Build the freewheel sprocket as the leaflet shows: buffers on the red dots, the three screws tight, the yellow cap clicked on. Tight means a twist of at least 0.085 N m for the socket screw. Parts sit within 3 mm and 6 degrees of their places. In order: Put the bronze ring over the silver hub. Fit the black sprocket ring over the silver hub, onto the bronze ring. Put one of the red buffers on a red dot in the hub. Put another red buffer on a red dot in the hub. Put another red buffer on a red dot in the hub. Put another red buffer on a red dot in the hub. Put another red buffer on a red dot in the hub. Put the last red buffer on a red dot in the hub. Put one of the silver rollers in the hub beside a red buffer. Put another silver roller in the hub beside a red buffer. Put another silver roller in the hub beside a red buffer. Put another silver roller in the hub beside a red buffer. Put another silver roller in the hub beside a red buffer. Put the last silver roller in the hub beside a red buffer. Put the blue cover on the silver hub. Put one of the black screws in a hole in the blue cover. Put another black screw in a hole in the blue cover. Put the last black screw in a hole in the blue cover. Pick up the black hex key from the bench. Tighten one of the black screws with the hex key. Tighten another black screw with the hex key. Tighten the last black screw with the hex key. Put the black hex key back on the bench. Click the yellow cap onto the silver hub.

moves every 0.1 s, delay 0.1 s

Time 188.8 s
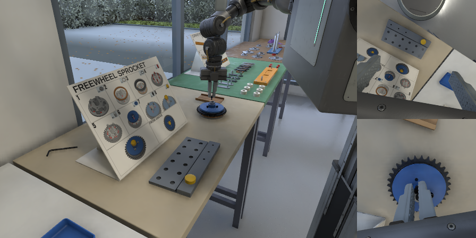C527 R538601505500600500600500502008e576500540 L524505392500600500481500402110e510427329

R499510499
hold
hold
hold
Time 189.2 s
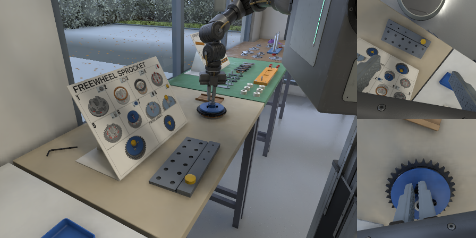C527 R538605505500600500600500502008e575502540 L523505392500600500481500402110e510426329

R501503500
R501507499
R501509499
R500508500
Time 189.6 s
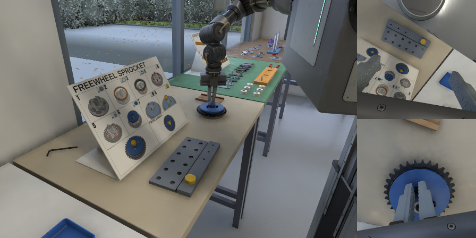C527 R538607505500600500600500502008e575503540 L523505392500600500481500402110e510426329

R500505500
hold
hold
hold
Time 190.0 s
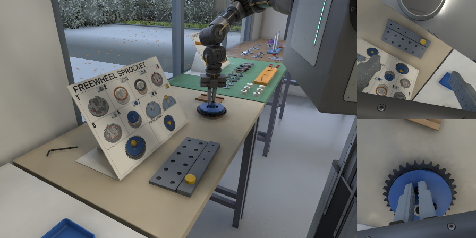C527 R538608505500600500600500502008e574503540 L524505391500600500481500402110e510426329

R500502500500500500510
R500502500500500500507
R500502500
hold
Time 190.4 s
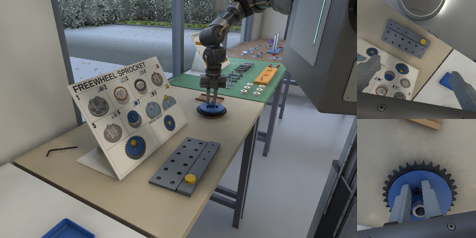C527 R538608505500600500600500503018e574504540 L523505392500600500481500402110e510427329

R500498500 L499500498500498500460
R500493500e500492501 L490503493500489500460
R500486500e503491501 L478506487500476500460
R500479499e506489502 L463510478500461500460e493503476
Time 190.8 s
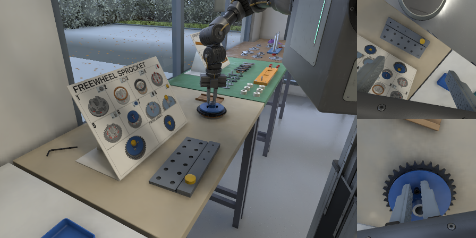C527 R538607506500600500600500502015e574503540 L522505390500600500490500401090e510427328

R500476499 L453513472500450500460e492507471
R500479499 L449514468500445501460e493506469
R500486499 L448514468500443501500e492509472
R500493500 L447513469500443501500e491510475
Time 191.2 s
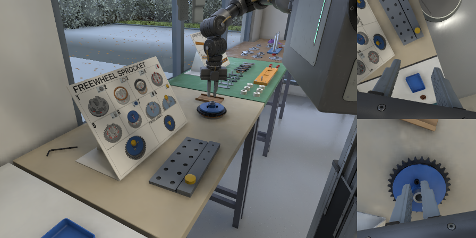C527 R538599505499600500600501503015e577499541 L504510380500600500552500414043e506430318

L447514469500442500500e494509478
L447514469500442500500e493510481
L447514468500442501500e491513483
L448514469499443501500e490513488
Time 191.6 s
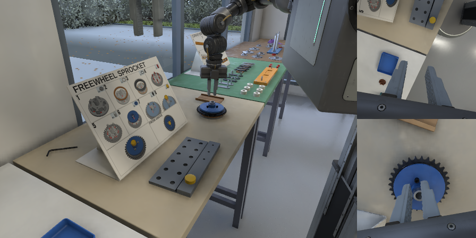C527 R538598505500600500600500502015e577498541 L484515368501600500597499474030e504433309

L447515468499443501500e491512491
L447514469500443501500e490514493
L447514469500443501500
L447514469500443501500
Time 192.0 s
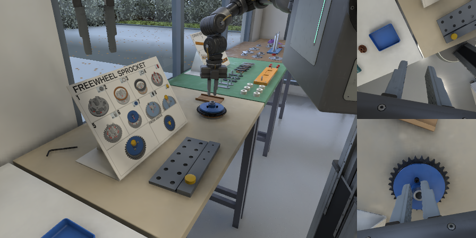C527 R538598505500600500600500503015e577498541 L465521356501600500588499547030e500438305

L446514469499442501500e484522502
L447514469499443501500e487517509
L447514470499443501500e486519514
L450513471500445501500e483523516
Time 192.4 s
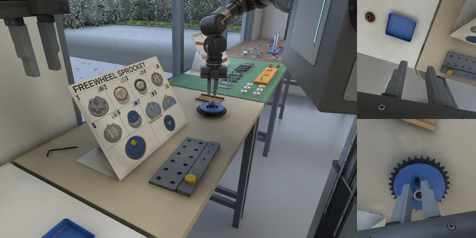C527 R538598505500600500600500502015e577498541 L447526345501600500540500592030e494446305

L453513473500449501500
L462510479500460501500
L473508486499472501500
L487503493500485501500
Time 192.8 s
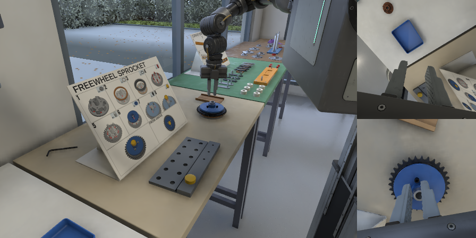C527 R538598505500600500600500502015e577498541 L428531334501600500471500596030e488455312

L495501498500494501500
hold
hold
hold
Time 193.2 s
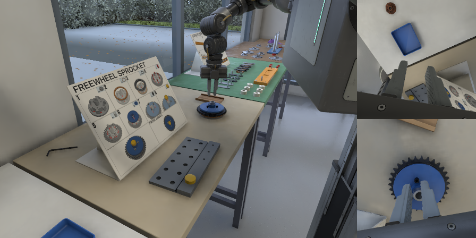C527 R538598505500600500600500503015e577498541 L426531333500600500462500593030e486458314

L507501496
L515502492e508488475
L528503484e512485458
R501499499 L536505480
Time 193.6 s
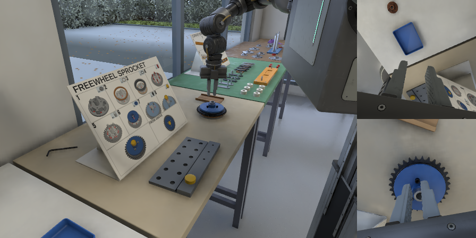C527 R538598506500600500600500503015e577498541 L429532331500600500463500593030e487457310

L538505479
L534505481
L525504486500500499500
L517502492
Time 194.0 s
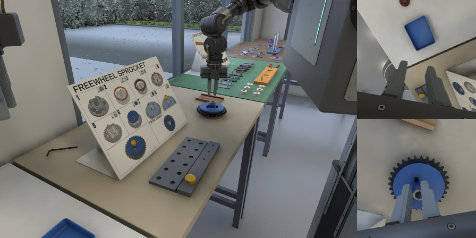C527 R538598505500600500600500502015e577498541 L443534323499600500463500593030e493454291

L509501497
hold
hold
hold
hold
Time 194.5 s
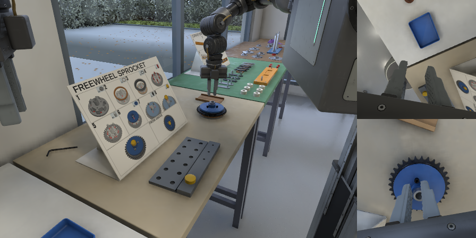C527 R538598505500600500600500502015e577498541 L446534322500600500463500593030e495454286

B501500497
L500500500 B503500489
B507500476
L499500502 B511500463
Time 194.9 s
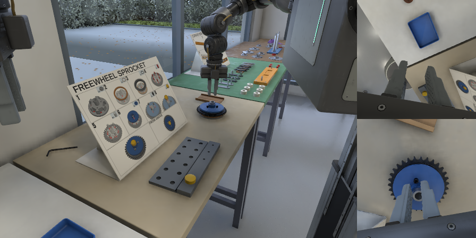C527 R539598506500600501600500501015e578498541 L445535324500600500464500593030e494454288

R500501502 B515499452
B518499442
R501501502 L499500503 B520499434
B522499428
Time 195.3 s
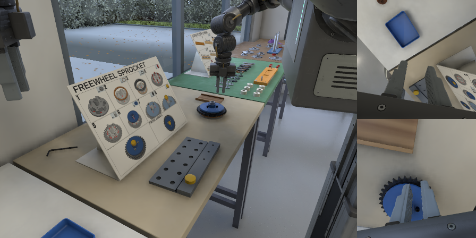C527 R551598515500600501599500488015e595498544 L433535347501600500477500597030e477454305

B523498422
R501500500 B524498420
B524498419
B524498424
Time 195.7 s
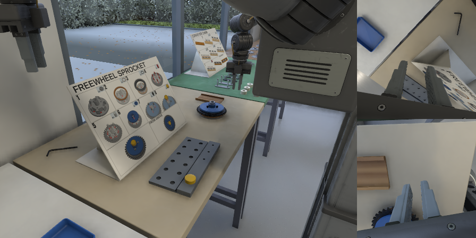C527 R573598526500600501594500466015e622498544 L421535388501600500499500600030e454454337

B522498426
B521499431
B517499441
B515499450
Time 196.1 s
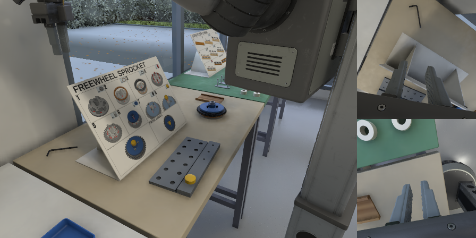C527 R595598532500600500585500447015e647498539 L417535429501600500519500598030e439454372

B511499460
R499499499 B507499473
L499500497 B503500486
R498499499
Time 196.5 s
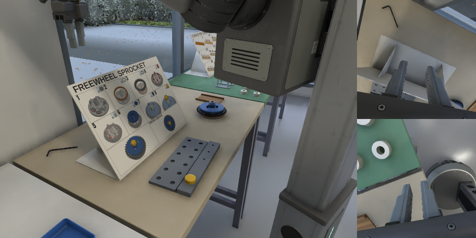C527 R607598533500600500579500438015e660498534 L420535451500600499530500595030e435454392

hold
hold
L500500500
hold
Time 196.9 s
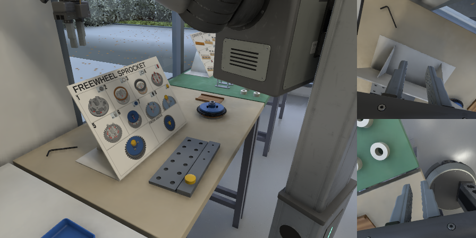C527 R608598532500600501578500438015e661498534 L419535451501600500531500595030e434454392

hold
hold
hold
L496511495500497500500
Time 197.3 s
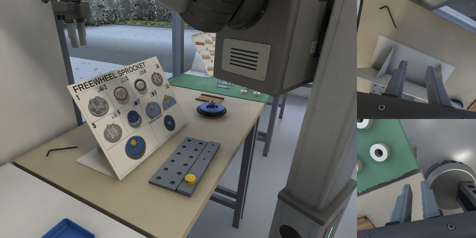C527 R608598533500600500578500437015e661498534 L420535452500600500531500595030e434454393

L492524490500494500500
L486540484500491500500
L482549479500489500500
L481555477500487500500
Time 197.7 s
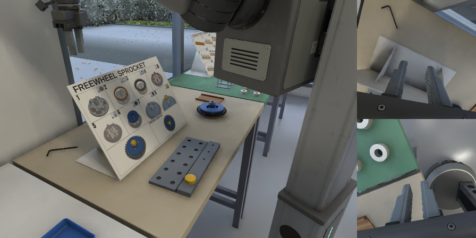C527 R608598533500600500578500437015e661498534 L417542448500600500525500597030e431459390

L481556476500486500500
L481555477501486500500
L481555477500486500500
L481555477500487501500e489540486
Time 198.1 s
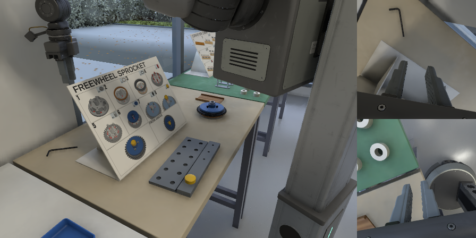C527 R608598532500600500578500437015e661498534 L410563440501600500508500600030e425472384

L481555477500487501500e490545485
L481556477501487501500
L481554478501487500500
L484549480500488500500
